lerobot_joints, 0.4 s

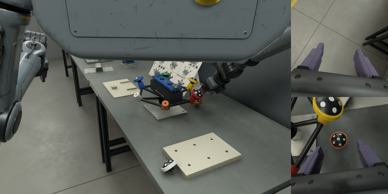R joints 62 42 -100 76 -18 -8 -102, 619 -204 91, 51 37 -78, 59 -81 1, 78. L joints -9 18 17 114 12 -82 -152, 436 528 205, 36 44 -82, 77 -64 -1, 70. Torso joints 559. Base. Camera -373 -10 531, 90 8 -43, 9 -100 0
{"right_j1.pos": 62.0, "right_j2.pos": 41.7, "right_j3.pos": -99.6, "right_j4.pos": 75.8, "right_j5.pos": -18.0, "right_j6.pos": -7.9, "right_j7.pos": -101.8, "right_grip.pos": 83, "left_j1.pos": -9.0, "left_j2.pos": 18.2, "left_j3.pos": 17.4, "left_j4.pos": 113.5, "left_j5.pos": 11.6, "left_j6.pos": -82.1, "left_j7.pos": -152.2, "left_grip.pos": 75, "t1.pos": 559.4, "forward.pos": 0.0, "left.pos": 0.0, "turn_left.pos": 0.0}

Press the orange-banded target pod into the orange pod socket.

{"right_j1.pos": 60.8, "right_j2.pos": 38.3, "right_j3.pos": -99.6, "right_j4.pos": 70.8, "right_j5.pos": -16.8, "right_j6.pos": -6.2, "right_j7.pos": -102.2, "right_grip.pos": 83, "left_j1.pos": -8.9, "left_j2.pos": 18.2, "left_j3.pos": 17.5, "left_j4.pos": 113.5, "left_j5.pos": 11.5, "left_j6.pos": -82.1, "left_j7.pos": -152.4, "left_grip.pos": 75, "t1.pos": 559.3, "forward.pos": 0.0, "left.pos": 0.2, "turn_left.pos": 0.0}
